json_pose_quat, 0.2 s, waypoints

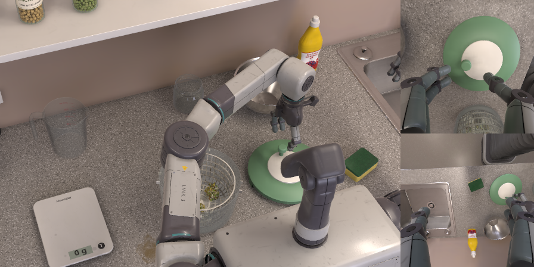R 373 -489 412, 0 0 -100, 0 100 0, 126, tips 0 -75 146, 12 74 147, -12 74 147. L 491 -218 123, 0 0 -100, -100 0 0, 56, tips 0 37 146, 12 -36 147, -12 -36 147. Camera -524 485 1531, 60 -26 -76, -36 -93 3
{"right": {"position": [0.373, -0.489, 0.412], "rotation": [0.001, -0.001, -1.000, -0.001], "gripper": 0.126, "thumb": [0.000, -0.075, 0.146], "index": [0.012, 0.074, 0.147], "middle": [-0.012, 0.074, 0.147]}, "left": {"position": [0.491, -0.218, 0.123], "rotation": [0.000, -0.708, 0.706, -0.002], "gripper": 0.056, "thumb": [0.000, 0.037, 0.146], "index": [0.012, -0.036, 0.147], "middle": [-0.012, -0.036, 0.147]}}

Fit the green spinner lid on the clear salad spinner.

{"right": {"rotation": [0.000, -0.001, -1.000, -0.001]}, "left": {"position": [0.491, -0.218, 0.124], "gripper": 0.054, "thumb": [0.000, 0.035, 0.146], "index": [0.012, -0.034, 0.147], "middle": [-0.012, -0.034, 0.147]}}
